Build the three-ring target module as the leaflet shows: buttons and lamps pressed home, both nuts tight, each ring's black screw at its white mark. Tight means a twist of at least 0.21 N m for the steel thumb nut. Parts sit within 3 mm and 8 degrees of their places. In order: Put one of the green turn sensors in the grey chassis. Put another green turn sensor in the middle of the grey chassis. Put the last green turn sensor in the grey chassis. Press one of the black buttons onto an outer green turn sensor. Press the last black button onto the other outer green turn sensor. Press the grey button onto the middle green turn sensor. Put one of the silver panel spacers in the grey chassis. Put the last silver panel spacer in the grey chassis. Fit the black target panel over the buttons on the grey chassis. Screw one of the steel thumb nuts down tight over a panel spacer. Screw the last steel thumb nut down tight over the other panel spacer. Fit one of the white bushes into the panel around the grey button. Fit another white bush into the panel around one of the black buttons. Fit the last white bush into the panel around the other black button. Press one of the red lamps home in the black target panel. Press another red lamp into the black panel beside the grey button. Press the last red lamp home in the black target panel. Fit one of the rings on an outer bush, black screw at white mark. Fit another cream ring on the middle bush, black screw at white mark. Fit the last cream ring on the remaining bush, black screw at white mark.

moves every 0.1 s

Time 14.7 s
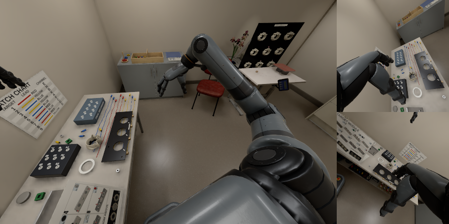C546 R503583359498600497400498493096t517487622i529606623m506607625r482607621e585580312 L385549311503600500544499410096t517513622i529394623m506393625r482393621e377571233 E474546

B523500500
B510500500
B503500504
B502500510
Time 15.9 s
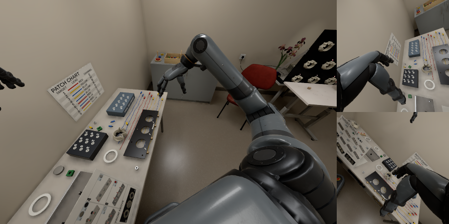C546 R502583359497600498400497493096t517487622i529606623m506607625r482607621e586580312 L384548311503600501544499410096t517513622i529394623m506393625r482393621e376572238 E474546

B519501572
B520502576
R498500500 B521502578
B521502579
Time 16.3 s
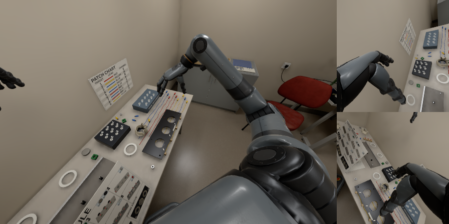C546 R502583359498600497400497493096t517487622i529606623m506607625r482607621e583580314 L384548311503600500544499410096t517513622i529394623m506393625r482393621e376572234 E474546

B522502580
B522502581
L500500499 B521502580
B521502579
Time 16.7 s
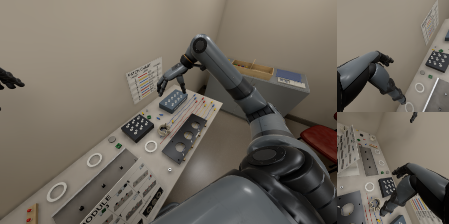C546 R502583359498600497400497493096t517487622i529606623m506607625r482607621e586580311 L384548311503600500544499410096t517513622i529394623m506393625r482393621e377572237 E474546

B521502575
B520502572
B518502568
B517502564
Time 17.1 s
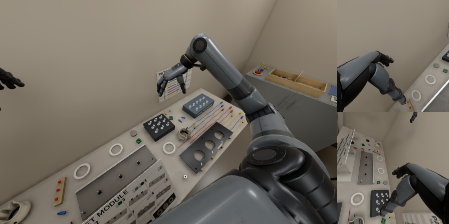C546 R502583359498600497400498493096t517487622i529606623m506607625r482607621e583580315 L384548311503600500544499410096t517513622i529394623m506393625r482393621e376572235 E474546

L501499499 B516501557
R501499499 B514501551
L502499500 B512501546
R502500499 B510501540
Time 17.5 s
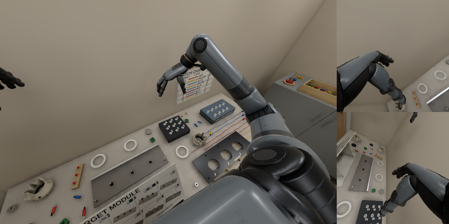C546 R502583359498600497400498493096t517487622i529606623m506607625r482607621e585580313 L384548311503600500544499410096t517513622i529394623m506393625r482393621e377572236 E474546

B508501531
L501500500 B506501523
R502499499 B504501515
R503499500 L502499500 B502501507
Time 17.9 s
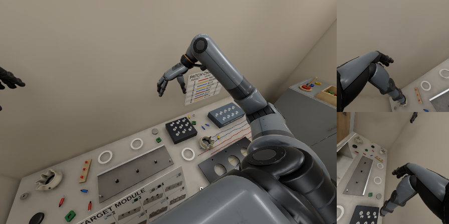C546 R503583359498600497400498493096t517487622i529606623m506607625r482607621e584580314 L384548312503600500544499410096t517513622i529394623m506393625r482393621e377572235 E474546

L502499500
hold
hold
hold
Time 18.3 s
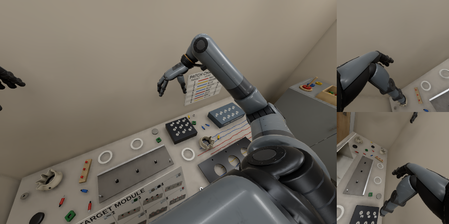C546 R503583359498600497400497493096t517487622i529606623m506607625r482607621e583580315 L384548312503600500544499410096t517513622i529394623m506393625r482393621e376572235 E474546

hold
B500500500 E505502
E525507
E557516
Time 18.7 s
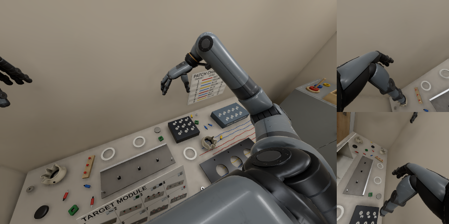C546 R507583359498600497400497496096t517487622i529606623m506607625r482607621e586579312 L387548315503600500542499409096t517513622i529394623m506393625r482393621e376571239 E476546

E590524
E613530
E620532
E609529
